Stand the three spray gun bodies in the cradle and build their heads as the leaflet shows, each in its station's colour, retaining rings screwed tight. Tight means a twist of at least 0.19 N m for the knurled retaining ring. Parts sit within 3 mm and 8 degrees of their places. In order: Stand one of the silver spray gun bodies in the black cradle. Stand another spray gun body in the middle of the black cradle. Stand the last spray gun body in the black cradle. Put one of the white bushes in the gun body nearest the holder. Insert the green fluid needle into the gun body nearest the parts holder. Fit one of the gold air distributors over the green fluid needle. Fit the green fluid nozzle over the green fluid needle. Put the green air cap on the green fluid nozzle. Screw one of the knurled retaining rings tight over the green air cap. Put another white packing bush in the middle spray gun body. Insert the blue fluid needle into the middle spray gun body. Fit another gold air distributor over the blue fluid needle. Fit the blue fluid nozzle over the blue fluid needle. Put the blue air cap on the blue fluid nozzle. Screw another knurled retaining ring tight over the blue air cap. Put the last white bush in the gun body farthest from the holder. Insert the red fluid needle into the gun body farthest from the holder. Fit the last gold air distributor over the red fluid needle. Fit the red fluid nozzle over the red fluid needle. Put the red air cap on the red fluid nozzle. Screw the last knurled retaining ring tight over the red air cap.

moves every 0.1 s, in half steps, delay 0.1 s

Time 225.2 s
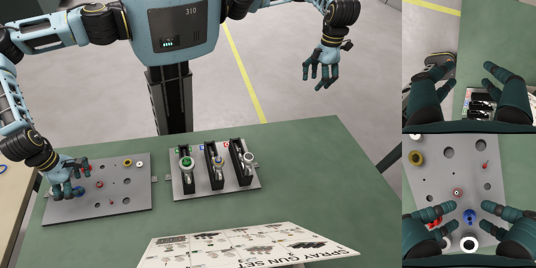C550 R409669336531595500498501400035t519474610i519525610m481525609r481475609e362585399 L603626416502600492531491405049t519533631i519467631m481467631r481533631e598578497

hold
hold
hold
hold
hold
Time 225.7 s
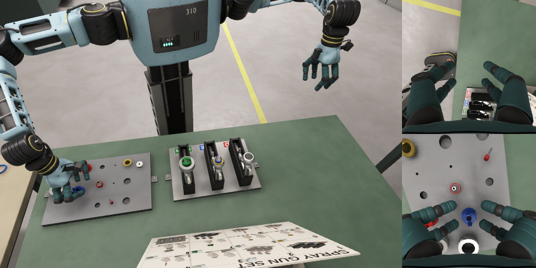C550 R408672336531595500498500400035t519474610i519525610m481525609r481475609e363585398 L603626416502600492531491405049t519533631i519467631m481467631r481533631e598578497

hold
hold
R501500501
R503500503
hold
R501498501
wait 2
R500506503
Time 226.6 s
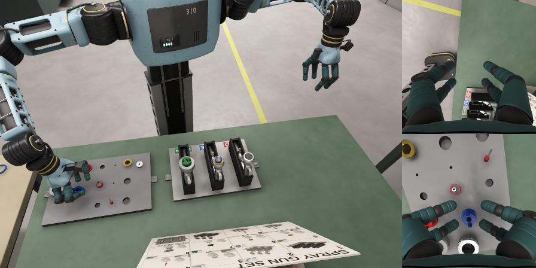C550 R408672336530595500498500400035t519474610i519525610m481525609r481475609e363585398 L603626416502600492531491405049t519533631i519467631m481467631r481533631e598578497

R500514503
R500524503
R499528501
R499528501
R499522501
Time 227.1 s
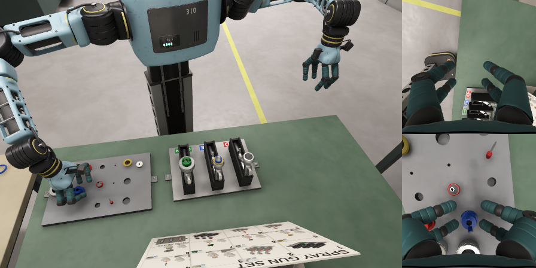C550 R408677336531595500498501400035t519474610i519525610m481525609r481475609e363585396 L603626416502600492531491405049t519533631i519467631m481467631r481533631e598578497

hold
R500504503
hold
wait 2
Rt500509499i500491499m500495500r500505500
hold
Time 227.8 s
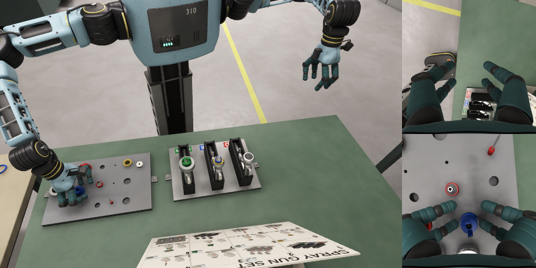C550 R408679336531595500498500400035t519474610i519525610m481525609r481475609e364585395 L603626416502600492531491405049t519533631i519467631m481467631r481533631e598578497

Rt500505499i500494499
Rt500503500i500496500m500495500r500505500
Rt500501499i500499499m500499499r500502499
Rt500503499i500496498m500496498r500504498
Rt500504497i500494496m500493495r500507495
Rt500504497i500493496m500491495r500508495
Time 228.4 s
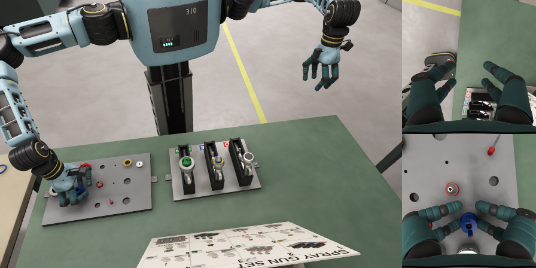C550 R408679336530595500498500400017t519483608i519516608m481520609r481480609e364585395 L603626416502600492531491405049t519533631i519467631m481467631r481533631e598578497

R500492503t500503498m500492495
R500480503
R504456502t500497503i500505504m500496500r500504500
R515428502i500506504
R539414505m500495500r500505500
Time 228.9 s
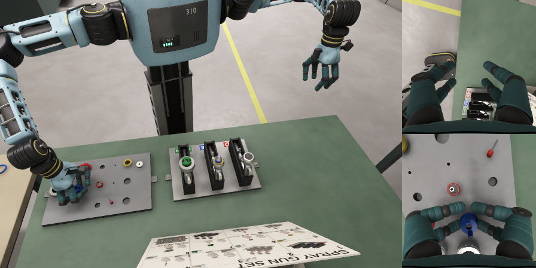C550 R408676336530595500498500400008t519487606i519510605m481519609r481480609e363585396 L603626416502600492531491405049t519533631i519467631m481467631r481533631e598578497

R575416509m500494499r500506499
R603426510r500507498
R618434512m500493497
R623438511m500492497r500508497
R622438514m500492496r500508496
